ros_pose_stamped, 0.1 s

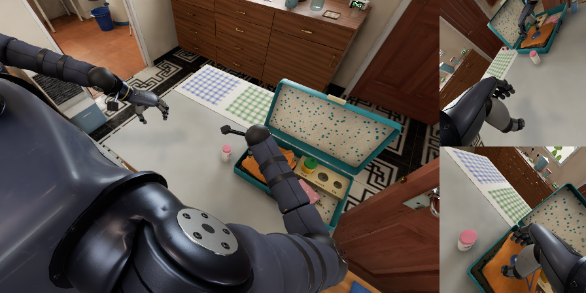R 523 -109 133, 0 0 -100, 96 27 0, 60, tips 15 10 124, 21 84 126, 4 84 125, -13 85 122, -28 87 109. L 377 256 202, 0 0 -100, -80 59 0, 61, tips 15 -9 125, 21 -85 125, 4 -86 126, -12 -85 122, -27 -88 109. Base. Camera 87 -258 765, 47 33 -82, 57 -82 -1
right_pose: {position: {x: 0.5225, y: -0.1085, z: 0.1328}, orientation: {x: -0.603, y: -0.798, z: 0.002, w: 0.000}}
right_gripper: {position: 0.0596}
right_thumb: {thumb_x: 0.0145, thumb_y: 0.0096, thumb_z: 0.1245}
right_index: {index_x: 0.0212, index_y: 0.0841, index_z: 0.1256}
right_middle: {middle_x: 0.0041, middle_y: 0.0843, middle_z: 0.1250}
right_ring: {ring_x: -0.0126, ring_y: 0.0847, ring_z: 0.1217}
right_little: {little_x: -0.0277, little_y: 0.0874, little_z: 0.1094}
left_pose: {position: {x: 0.3772, y: 0.2564, z: 0.2022}, orientation: {x: -0.451, y: 0.893, z: 0.001, w: 0.002}}
left_gripper: {position: 0.0615}
left_thumb: {thumb_x: 0.0149, thumb_y: -0.0088, thumb_z: 0.1248}
left_index: {index_x: 0.0213, index_y: -0.0850, index_z: 0.1255}
left_middle: {middle_x: 0.0036, middle_y: -0.0856, middle_z: 0.1256}
left_ring: {ring_x: -0.0125, ring_y: -0.0855, ring_z: 0.1220}
left_little: {little_x: -0.0270, little_y: -0.0878, little_z: 0.1088}
base: {forward: 0.0000, left: 0.0000, turn_left: 0.000}

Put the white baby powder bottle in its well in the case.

right_pose: {position: {x: 0.5123, y: -0.0746, z: 0.1347}, orientation: {x: -0.585, y: -0.811, z: 0.002, w: 0.000}}
right_gripper: {position: 0.0597}
right_thumb: {thumb_x: 0.0146, thumb_y: 0.0094, thumb_z: 0.1245}
right_index: {index_x: 0.0211, index_y: 0.0836, index_z: 0.1256}
right_middle: {middle_x: 0.0041, middle_y: 0.0845, middle_z: 0.1250}
right_ring: {ring_x: -0.0125, ring_y: 0.0843, ring_z: 0.1217}
right_little: {little_x: -0.0276, little_y: 0.0874, little_z: 0.1094}
left_pose: {position: {x: 0.3772, y: 0.2566, z: 0.2025}, orientation: {x: -0.451, y: 0.893, z: 0.001, w: 0.002}}
left_gripper: {position: 0.0617}
left_thumb: {thumb_x: 0.0149, thumb_y: -0.0085, thumb_z: 0.1247}
left_index: {index_x: 0.0213, index_y: -0.0849, index_z: 0.1255}
left_middle: {middle_x: 0.0037, middle_y: -0.0858, middle_z: 0.1257}
left_ring: {ring_x: -0.0124, ring_y: -0.0853, ring_z: 0.1220}
left_little: {little_x: -0.0270, little_y: -0.0868, little_z: 0.1088}
base: {forward: 0.0000, left: 0.0000, turn_left: 0.001}
